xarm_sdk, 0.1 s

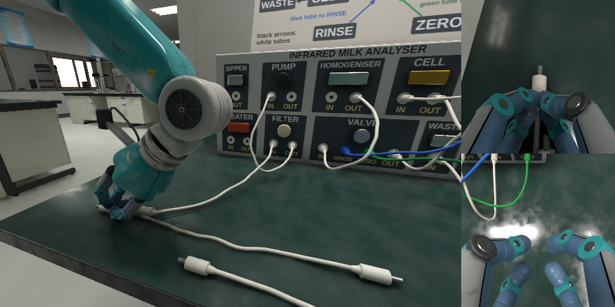R 449 -368 228, 57 0 -82, -57 -71 -40, 22, tips 0 -18 123, 18 0 123, 0 18 123, -18 0 123. L 356 290 21, -8 70 -71, 65 57 50, 2, tips 0 5 122, 6 0 123, 0 -10 123, -10 0 122. Base. Head 19 19. Camera 166 30 196, 89 31 -33, 32 -95 0
right.set_servo_cartesian([448.6, -368.2, 227.9, -153.8, -24.0, -50.2])
right.set_gripper_position(149)
right.move_thumb(0.0, -17.8, 123.1)
right.move_index(18.0, 0.0, 122.8)
right.move_middle(0.0, 17.8, 123.0)
right.move_ring(-17.9, 0.0, 123.1)
left.set_servo_cartesian([355.6, 290.3, 20.7, 144.8, -29.9, 150.9])
left.set_gripper_position(13)
left.move_thumb(0.0, 5.3, 122.5)
left.move_index(5.8, 0.0, 123.1)
left.move_middle(0.0, -10.0, 122.6)
left.move_ring(-10.2, 0.0, 122.5)
base.move(0.0, 0.0, 0.0)
head.move(19.0, 18.9)

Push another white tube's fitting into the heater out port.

right.set_servo_cartesian([448.6, -368.2, 228.1, -153.8, -24.1, -50.2])
right.set_gripper_position(152)
right.move_index(18.1, 0.0, 122.8)
right.move_middle(0.0, 17.7, 123.0)
right.move_ring(-17.6, 0.0, 123.0)
left.set_servo_cartesian([357.0, 288.4, 37.9, 144.8, -29.9, 150.3])
left.set_gripper_position(0)
left.move_thumb(0.0, 0.4, 119.1)
left.move_index(-3.2, 0.0, 117.8)
left.move_middle(0.0, -2.2, 118.3)
left.move_ring(-1.9, 0.0, 118.2)
